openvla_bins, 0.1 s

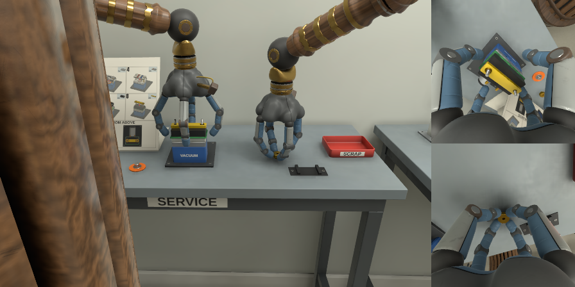R 181 23 971, 2 90 43, 28 41 -87, 23, tips 0 -20 178, 21 1 178, 0 23 179, -21 0 178. L -76 -38 943, 2 90 43, -5 43 -90, 115, tips 0 67 179, 67 0 178, 0 -67 179, -67 0 179. Base. Camera 465, -2 -90 -43

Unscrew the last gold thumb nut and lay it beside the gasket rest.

128 129 128 128 128 128 33 128 127 128 129 128 128 128 128 128 127 128 128 128 133 130 128 128 128 128 128 124 128 124 128 128 128 132 128 132 128 128 128 128 128
